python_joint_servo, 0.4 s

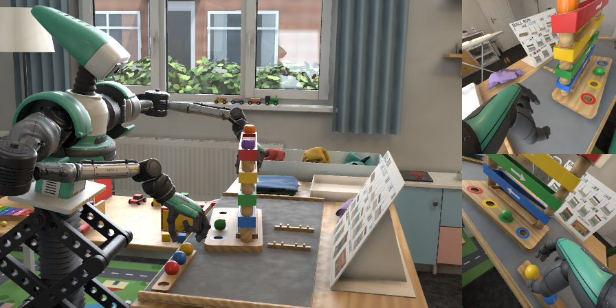R joints 60 82 -67 137 54 -49 46, 415 -193 65, -4 13 -99, 94 34 1, 46, tips 15 16 125, 24 78 126, 6 77 125, -10 40 66, -22 39 59. L joints 99 81 -94 95 123 -54 -19, 509 319 132, -19 -35 -92, -89 46 0, 32, tips 14 -14 124, 15 -80 125, 6 -44 74, -10 -40 66, -21 -39 59. Torso joints 189. Base. Camera 731 -1541 549, -14 97 -19, 99 15 1
right.servo_j([1.053, 1.435, -1.161, 2.388, 0.942, -0.858, 0.803])
right.gripper.move(0.046)
right.move_thumb(0.015, 0.016, 0.125)
right.move_index(0.024, 0.078, 0.126)
right.move_middle(0.006, 0.077, 0.125)
right.move_ring(-0.010, 0.040, 0.066)
right.move_little(-0.022, 0.039, 0.059)
left.servo_j([1.723, 1.413, -1.644, 1.650, 2.153, -0.946, -0.326])
left.gripper.move(0.032)
left.move_thumb(0.014, -0.014, 0.124)
left.move_index(0.015, -0.080, 0.125)
left.move_middle(0.006, -0.044, 0.074)
left.move_ring(-0.010, -0.040, 0.066)
left.move_little(-0.021, -0.039, 0.059)
torso.move(0.189)
base.move(0.000, 0.000, 0.000)

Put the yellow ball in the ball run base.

right.servo_j([1.041, 1.433, -1.169, 2.377, 0.927, -0.843, 0.802])
right.move_index(0.024, 0.078, 0.125)
right.move_middle(0.006, 0.077, 0.126)
left.gripper.move(0.033)
